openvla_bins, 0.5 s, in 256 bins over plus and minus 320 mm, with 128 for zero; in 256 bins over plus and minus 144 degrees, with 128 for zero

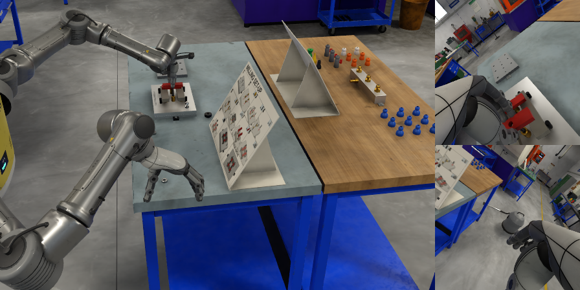R -110 117 1249, -1 84 54, 99 -8 14, 104, tips 9 -10 133, 25 112 135, 7 113 135, -11 113 131. L -184 -255 2093, -1 82 57, 16 56 -81, 17, tips 15 -32 134, 25 -65 135, 7 -66 135, -12 -47 60. Base. Camera 1035, 0 -84 -54

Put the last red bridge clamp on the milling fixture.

128 128 128 128 128 128 255 128 128 128 128 128 128 128 128 128 128 128 128 127 129 131 128 128 128 6 128 128 128 128 128 128 128 128 128 128 128 128 128 128 128
